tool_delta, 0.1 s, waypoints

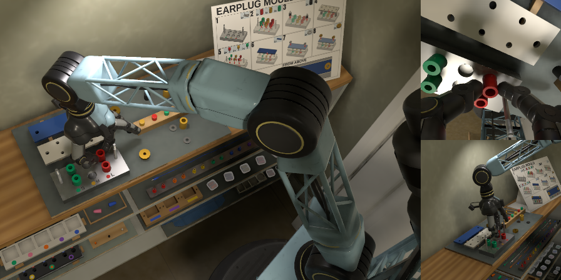R -156 1042 549, 14 99 -8, 60 -2 80, 18, tips 0 -22 176, 30 105 171, 0 19 178, -30 105 171. Camera 1108, 11 86 50, 99 -12 0

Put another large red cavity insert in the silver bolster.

R501500504500500500484t500504499i500500500m500493498r500500501
